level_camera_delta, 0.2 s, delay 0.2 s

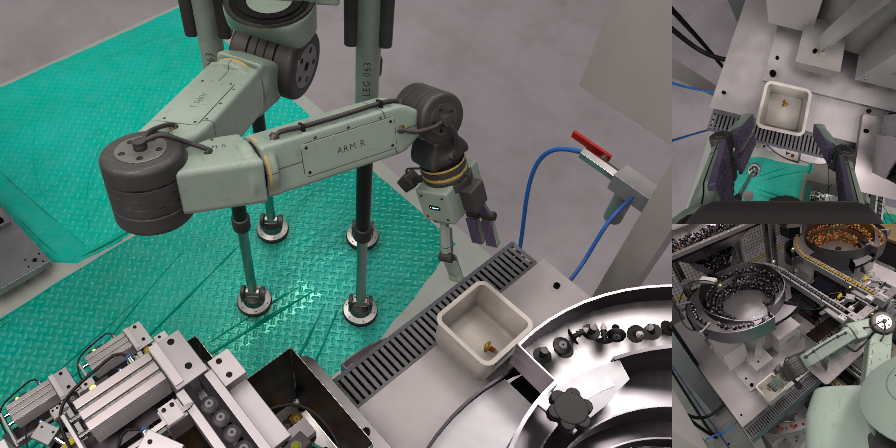R 198 828 566, 33 90 -29, -61 -3 -80, 74. Camera 1029, 0 80 60, 100 0 0

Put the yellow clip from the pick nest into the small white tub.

R499490501500500500546
